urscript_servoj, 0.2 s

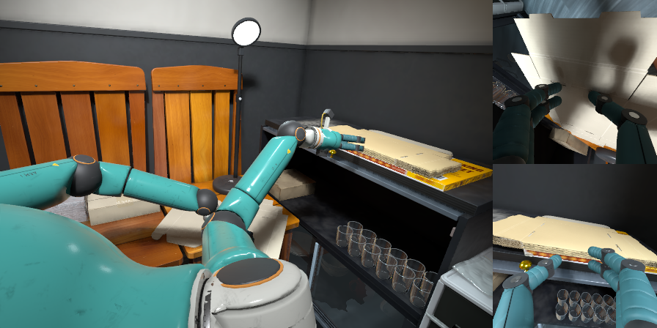R joints 111 2 49 82 -73 -52 96, 789 -433 393, 60 -77 -20, -74 -64 21, 39, tips 0 -29 145, 12 27 147, -12 28 146. L joints 124 28 -94 69 70 -42 -15, 677 -132 51, 38 -38 -84, 18 92 -33, 39, tips 0 29 145, 12 -27 146, -12 -28 147. Torso joints 139. Base. Camera -41 -242 626, 92 13 -37, 17 -98 5
servoj([1.9349, 0.0312, 0.8563, 1.4262, -1.2737, -0.9074, 1.6823]) # right
rq_move(176) # right
set_thumb([0.000, -0.029, 0.145]) # right
set_index([0.012, 0.027, 0.147]) # right
set_middle([-0.012, 0.028, 0.146]) # right
servoj([2.1663, 0.4849, -1.6481, 1.2079, 1.2263, -0.7275, -0.2699]) # left
rq_move(176) # left
set_thumb([0.000, 0.029, 0.145]) # left
set_index([0.012, -0.027, 0.146]) # left
set_middle([-0.012, -0.028, 0.147]) # left
set_torso([0.139])
set_base([0.000, 0.000, 0.0000])

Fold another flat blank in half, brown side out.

servoj([1.8928, 0.0102, 0.8493, 1.4990, -1.1723, -0.8668, 1.5344]) # right
set_index([0.012, 0.027, 0.146]) # right
set_middle([-0.012, 0.027, 0.146]) # right
servoj([2.1973, 0.4942, -1.6644, 1.2293, 1.2425, -0.7318, -0.2547]) # left
rq_move(174) # left
set_thumb([0.000, 0.029, 0.146]) # left
set_index([0.012, -0.027, 0.147]) # left
